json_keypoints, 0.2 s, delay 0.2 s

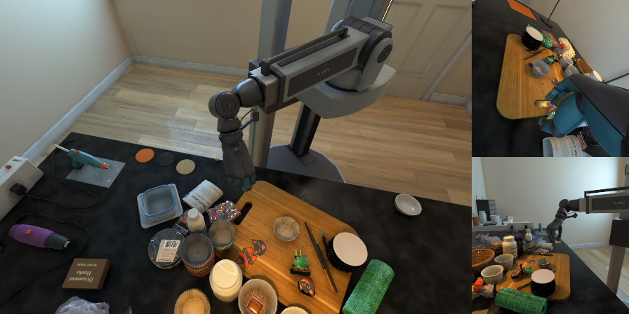R 165 -506 96, -1 1 -100, 98 -19 -1, 37, tips 15 22 122, 24 73 123, 7 73 123, -8 32 78, -18 32 70. Camera 478 -729 671, -54 33 -77, 52 85 0
{"arm": {"points": [165.9, -508.0, 216.2, 137.1, -501.1, 96.5, 192.6, -511.7, 95.9], "thumb": [14.6, 21.8, 122.1], "index": [23.6, 73.1, 122.8], "middle": [6.5, 73.5, 123.3], "ring": [-8.4, 31.5, 78.3], "little": [-18.3, 32.0, 70.3]}}

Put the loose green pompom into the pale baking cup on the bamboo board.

{"arm": {"points": [69.2, -512.5, 212.7, 39.1, -502.8, 93.6, 93.2, -518.5, 92.0], "thumb": [14.7, 21.6, 122.1], "index": [23.5, 73.4, 123.1], "ring": [-8.5, 31.1, 77.4], "little": [-18.1, 32.1, 70.5]}}
